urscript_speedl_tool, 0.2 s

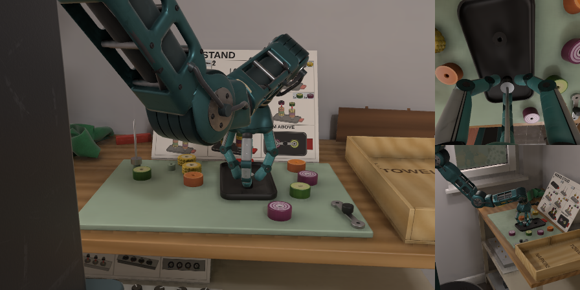R 61 287 760, 0 100 1, 78 0 -62, 31, tips 0 -24 152, 20 12 152, -21 12 152. Camera 331, 0 28 96, 100 0 0

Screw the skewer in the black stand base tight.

speedl(in_tool([0.000, 0.000, 0.000, 0.00, 0.00, 0.00]), a=5)
rq_move(217)
set_thumb([0.000, 0.023, 0.000])
set_index([-0.021, -0.010, 0.000])
set_middle([0.017, -0.008, 0.000])
